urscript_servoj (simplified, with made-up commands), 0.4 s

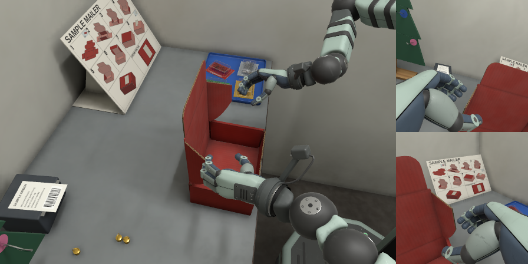R joints 65 51 76 131 -42 80 -55, 503 -127 950, 60 53 -60, 66 -75 0, 44, tips 13 11 104, 18 68 105, 3 68 105, -10 68 102. L joints 42 69 124 123 10 24 -28, 529 150 1013, 33 -86 -38, -93 -36 0, 44, tips 12 -11 105, 17 -68 105, 4 -68 105, -10 -68 102. Torso joints 748. Base. Camera 508 538 1504, 13 -67 -73, -98 -21 2
right: servoj([1.1413, 0.8838, 1.3240, 2.2867, -0.7265, 1.3883, -0.9669])
right: rq_move(115)
right: set_thumb([0.013, 0.011, 0.104])
right: set_index([0.018, 0.068, 0.105])
right: set_middle([0.003, 0.068, 0.105])
right: set_ring([-0.010, 0.068, 0.102])
left: servoj([0.7402, 1.2023, 2.1621, 2.1535, 0.1781, 0.4132, -0.4875])
left: rq_move(115)
left: set_thumb([0.012, -0.011, 0.105])
left: set_index([0.017, -0.068, 0.105])
left: set_middle([0.004, -0.068, 0.105])
left: set_ring([-0.010, -0.068, 0.102])
set_torso([0.748])
set_base([0.000, 0.000, 0.0000])

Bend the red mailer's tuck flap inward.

right: servoj([0.5053, 0.7718, 2.0873, 2.2924, -0.6638, 1.3405, -1.4919])
right: rq_move(116)
right: set_thumb([0.013, 0.011, 0.105])
right: set_index([0.018, 0.067, 0.105])
right: set_middle([0.004, 0.068, 0.106])
left: servoj([0.8746, 1.1492, 2.1721, 2.1442, 0.4006, 0.4646, -0.4494])
left: rq_move(120)
left: set_thumb([0.012, -0.012, 0.105])
left: set_index([0.017, -0.067, 0.105])
left: set_middle([0.004, -0.067, 0.105])
left: set_ring([-0.010, -0.067, 0.102])
set_base([0.000, 0.000, -0.0003])
